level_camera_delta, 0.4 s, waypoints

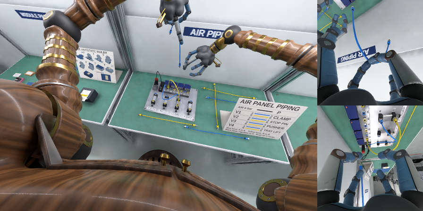R 218 529 617, -53 84 13, -78 -42 -46, 70, tips 0 -44 179, 45 0 179, 0 45 178, -45 0 179. L 114 295 725, 37 77 51, -92 39 7, 0, tips 0 7 164, 115 0 177, 0 -10 163, -116 0 177. Base. Camera 872, 0 86 50, 100 0 0

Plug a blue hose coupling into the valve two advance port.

R471499520501502499501t500500500i500500500m500500500r500500500 L500504504500500499500t500482482i500500500m500527474r500500500 B500500500
